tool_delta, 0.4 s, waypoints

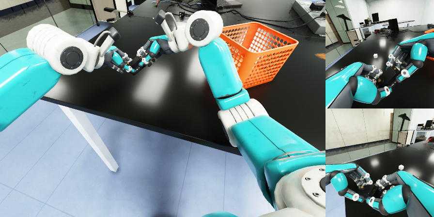R -56 198 329, -74 60 -30, -31 10 95, 16, tips 10 13 82, 14 38 83, 4 39 83, -9 32 81, -18 33 72. L -79 211 319, 66 73 17, 26 0 -97, 16, tips 10 -17 82, 14 -43 83, 3 -43 83, -8 -36 80, -19 -38 72. Camera 329, 0 76 65, 100 0 0

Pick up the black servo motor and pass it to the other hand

R500500500500500500485t501519495i499489495m500492496r500500500l500500500 L500500500500500500530t500520500i500480500m500481500r500471500l499477499
